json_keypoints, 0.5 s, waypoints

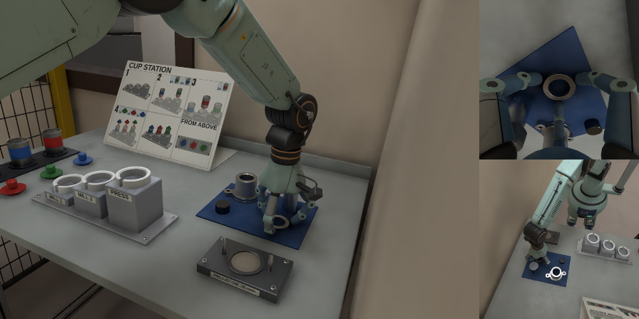R 521 -275 862, 0 0 -100, -44 90 0, 58, tips 0 -37 139, 32 18 138, -32 18 138. Camera -54 -390 1259, 86 32 -40, 36 -93 5
{"arm": {"points": [521.1, -275.1, 982.0, 538.3, -309.9, 862.0, 504.4, -239.8, 862.1], "thumb": [0.0, -37.4, 138.7], "index": [31.8, 18.0, 138.4], "middle": [-32.0, 18.3, 138.5]}}

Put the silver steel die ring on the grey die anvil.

{"arm": {"points": [521.3, -274.2, 981.5, 535.2, -304.0, 861.6, 507.5, -245.6, 861.3], "thumb": [0.0, -32.3, 132.1], "index": [24.5, 14.2, 132.9], "middle": [-24.7, 14.5, 133.0]}}
